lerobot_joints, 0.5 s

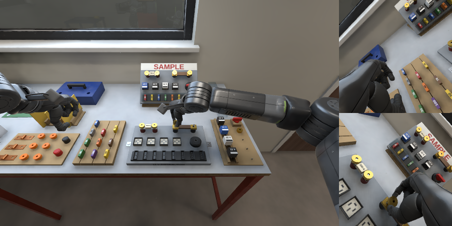R joints 89 29 -89 103 56 -68 58, 515 -27 77, 0 0 -100, 93 37 0, 9, tips 16 30 124, 16 63 125, 7 45 63, -10 43 56, -22 42 51. L joints 89 79 -72 124 71 -75 45, 433 333 163, 0 0 -100, -100 1 0, 19, tips 17 -23 107, 17 -71 108, 6 -43 74, -10 -40 66, -21 -39 60. Torso joints 276. Base. Head 0 40. Camera 104 2 511, 73 0 -68, 0 -100 0
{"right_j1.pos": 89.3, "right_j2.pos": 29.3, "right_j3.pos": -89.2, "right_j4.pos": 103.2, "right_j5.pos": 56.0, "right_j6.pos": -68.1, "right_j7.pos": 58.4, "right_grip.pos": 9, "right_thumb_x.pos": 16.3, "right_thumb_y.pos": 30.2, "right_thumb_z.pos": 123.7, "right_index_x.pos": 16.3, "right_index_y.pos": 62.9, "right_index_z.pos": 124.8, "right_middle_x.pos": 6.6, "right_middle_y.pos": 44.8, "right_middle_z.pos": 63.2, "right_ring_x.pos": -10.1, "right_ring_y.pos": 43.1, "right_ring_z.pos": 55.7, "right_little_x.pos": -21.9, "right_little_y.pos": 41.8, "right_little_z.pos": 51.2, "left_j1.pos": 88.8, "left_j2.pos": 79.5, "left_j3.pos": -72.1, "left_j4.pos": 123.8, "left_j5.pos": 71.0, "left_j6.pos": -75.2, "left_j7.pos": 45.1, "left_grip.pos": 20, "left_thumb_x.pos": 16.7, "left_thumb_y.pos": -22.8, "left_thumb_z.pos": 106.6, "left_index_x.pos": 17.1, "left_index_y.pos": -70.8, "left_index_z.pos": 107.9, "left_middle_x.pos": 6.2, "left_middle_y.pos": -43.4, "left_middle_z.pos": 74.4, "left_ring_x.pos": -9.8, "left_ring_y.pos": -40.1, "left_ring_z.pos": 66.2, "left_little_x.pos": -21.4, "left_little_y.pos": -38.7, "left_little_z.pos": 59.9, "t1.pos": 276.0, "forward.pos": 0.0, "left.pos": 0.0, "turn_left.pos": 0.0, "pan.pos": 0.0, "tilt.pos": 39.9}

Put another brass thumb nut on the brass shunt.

{"right_j1.pos": 88.6, "right_j2.pos": 29.4, "right_j3.pos": -89.5, "right_j4.pos": 103.4, "right_j5.pos": 55.0, "right_j6.pos": -67.7, "right_j7.pos": 58.9, "right_grip.pos": 0, "right_thumb_x.pos": 18.1, "right_thumb_y.pos": 46.2, "right_thumb_z.pos": 118.7, "right_index_x.pos": 18.2, "right_index_y.pos": 47.9, "right_index_z.pos": 119.9, "right_middle_x.pos": 6.5, "right_middle_y.pos": 44.3, "right_middle_z.pos": 63.4, "right_ring_x.pos": -10.4, "right_ring_y.pos": 42.6, "right_ring_z.pos": 55.8, "right_little_x.pos": -21.5, "right_little_y.pos": 41.8, "right_little_z.pos": 51.2, "left_j1.pos": 88.9, "left_j2.pos": 79.5, "left_j3.pos": -72.1, "left_j4.pos": 123.8, "left_j5.pos": 71.0, "left_j6.pos": -75.2, "left_j7.pos": 45.1, "left_grip.pos": 20, "left_thumb_x.pos": 16.7, "left_thumb_y.pos": -22.6, "left_thumb_z.pos": 106.6, "left_index_x.pos": 16.7, "left_index_y.pos": -70.1, "left_index_z.pos": 107.9, "left_middle_x.pos": 6.3, "left_middle_y.pos": -43.5, "left_middle_z.pos": 73.8, "left_ring_x.pos": -9.9, "left_ring_y.pos": -40.1, "left_ring_z.pos": 65.9, "left_little_x.pos": -21.2, "left_little_y.pos": -38.7, "left_little_z.pos": 59.9, "t1.pos": 276.0, "forward.pos": 0.0, "left.pos": 0.1, "turn_left.pos": 0.0, "pan.pos": 0.0, "tilt.pos": 39.9}
